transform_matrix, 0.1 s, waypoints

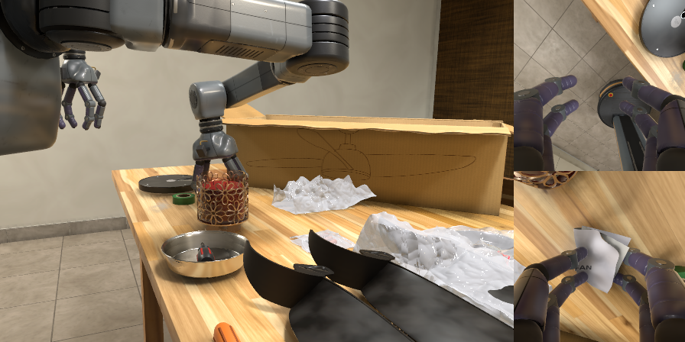R 568 -169 23, 2 -15 -99, -13 98 -15, 32, tips 22 -26 176, 22 25 176, -22 25 176, -22 -29 176. L 560 289 210, 0 0 -100, 0 -100 0, 69, tips 22 44 176, 22 -44 176, -22 -44 176, -22 44 176. Camera -379 -660 296, 91 38 -18, 39 -92 0
right matrix: -0.991 -0.134 0.019 0.568 -0.135 0.980 -0.146 -0.169 0.001 -0.147 -0.989 0.023; gripper: 0.032; thumb: 0.022 -0.026 0.176; index: 0.022 0.025 0.176; middle: -0.022 0.025 0.176; ring: -0.022 -0.029 0.176
left matrix: 1.000 0.001 0.001 0.560 0.001 -1.000 -0.002 0.289 0.001 0.002 -1.000 0.210; gripper: 0.069; thumb: 0.022 0.044 0.176; index: 0.022 -0.044 0.176; middle: -0.022 -0.044 0.176; ring: -0.022 0.044 0.176

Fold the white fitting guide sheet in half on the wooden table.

right matrix: -0.991 -0.134 0.017 0.567 -0.135 0.980 -0.144 -0.168 0.003 -0.145 -0.989 0.020; gripper: 0.033; middle: -0.022 0.026 0.176; ring: -0.022 -0.030 0.176
left matrix: 1.000 0.000 0.004 0.560 0.000 -1.000 -0.002 0.290 0.004 0.002 -1.000 0.210; gripper: 0.070; thumb: 0.022 0.045 0.176
